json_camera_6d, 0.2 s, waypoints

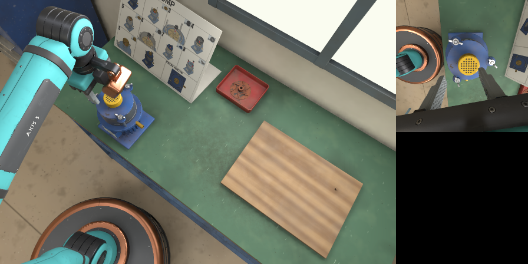R -268 -117 743, -2 36 93, 40 -85 34, 60. Camera 922, 2 -37 -93
{"arm": {"position": [-0.268, -0.117, 0.743], "rotation": [-0.916, -0.381, 0.126, 0.401, -0.851, 0.340], "gripper": 0.060}}

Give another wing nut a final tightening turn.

{"arm": {"position": [-0.272, -0.112, 0.737], "rotation": [-0.916, -0.382, 0.124, 0.401, -0.849, 0.343], "gripper": 0.060}}
